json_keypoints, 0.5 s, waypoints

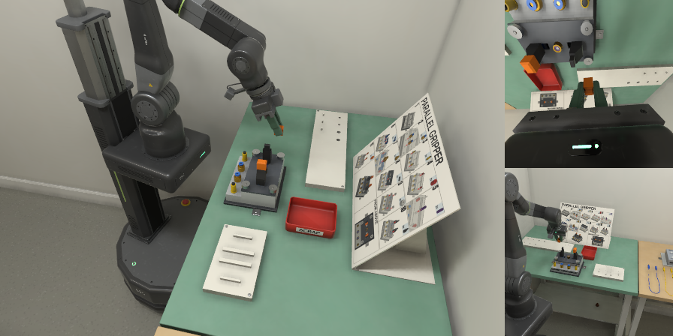R 474 24 171, 39 12 -91, -30 96 0, 16. Base. Camera 773 -735 774, -33 65 -68, 89 45 -1
{"arm": {"points": [427.0, 9.5, 280.5, 479.0, 7.0, 170.9, 468.3, 41.5, 171.0]}, "base": [0.0, 0.0, 0.000]}

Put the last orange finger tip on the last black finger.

{"arm": {"points": [405.8, -26.7, 273.3, 455.7, -23.6, 163.8, 450.4, -4.3, 163.7]}, "base": [0.0, -0.1, 0.000]}
